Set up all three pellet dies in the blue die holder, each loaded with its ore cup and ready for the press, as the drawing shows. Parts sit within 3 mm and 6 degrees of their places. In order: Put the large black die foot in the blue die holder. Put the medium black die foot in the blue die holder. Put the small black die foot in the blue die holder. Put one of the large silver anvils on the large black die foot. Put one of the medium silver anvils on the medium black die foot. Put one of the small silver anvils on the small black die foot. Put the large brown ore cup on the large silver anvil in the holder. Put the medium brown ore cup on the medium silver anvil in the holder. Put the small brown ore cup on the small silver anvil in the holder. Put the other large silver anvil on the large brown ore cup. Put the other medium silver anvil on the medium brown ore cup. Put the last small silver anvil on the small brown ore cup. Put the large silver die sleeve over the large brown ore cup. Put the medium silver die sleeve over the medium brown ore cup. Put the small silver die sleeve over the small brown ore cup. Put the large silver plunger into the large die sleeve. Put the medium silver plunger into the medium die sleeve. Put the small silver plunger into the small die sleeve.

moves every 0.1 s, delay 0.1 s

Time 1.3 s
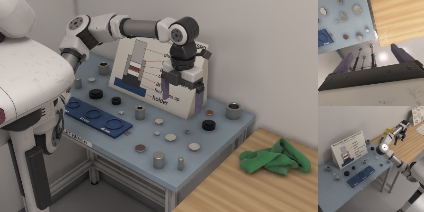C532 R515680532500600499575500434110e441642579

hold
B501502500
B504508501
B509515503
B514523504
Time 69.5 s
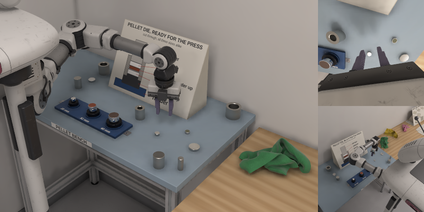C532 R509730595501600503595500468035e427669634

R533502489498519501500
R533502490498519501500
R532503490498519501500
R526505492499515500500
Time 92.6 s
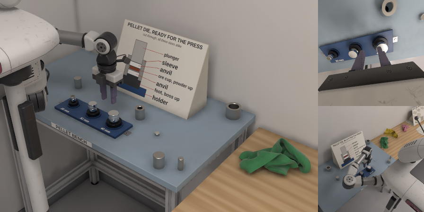C532 R458724607500600500579500438035e373667635

R548500477
R548501477
R548502477
R548503476
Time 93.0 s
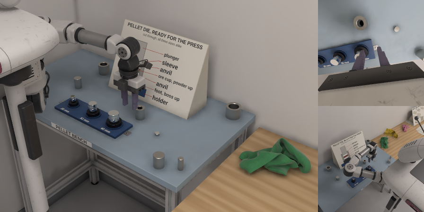C532 R480725596500600500579500438035e398665638

R547508477
R543513479
R530517485
R517517492
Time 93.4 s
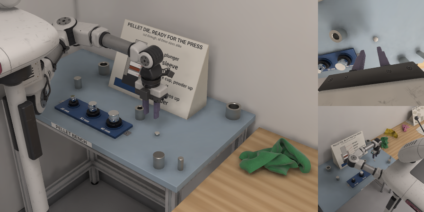C532 R496730588500600500579500438035e419667636

R507511497
hold
hold
hold
hold
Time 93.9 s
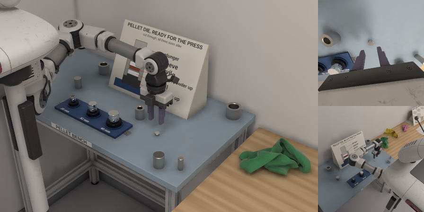C532 R497732587500600500579500438035e421668635

R501519501
R503536501
R502536501
R501523501
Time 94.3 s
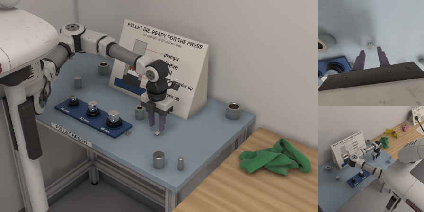C532 R497744588500600499579500438035e422673636

R500513500
R500509500501500500477
R500506500
R500503500
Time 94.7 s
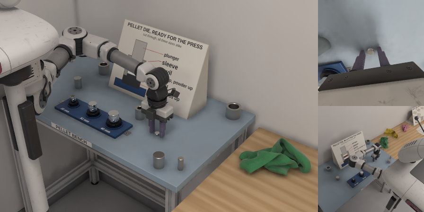C532 R497747588500600500579500438020e423675636

hold
hold
hold
R499489500500500500492
R497475501
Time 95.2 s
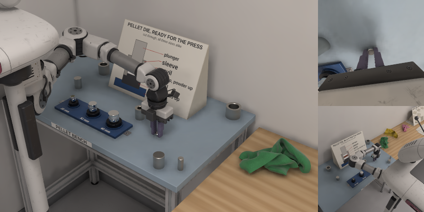C532 R497747588500600500579500438018e422675636

R490462505
R480456511
R467462518499500500500
R458473524
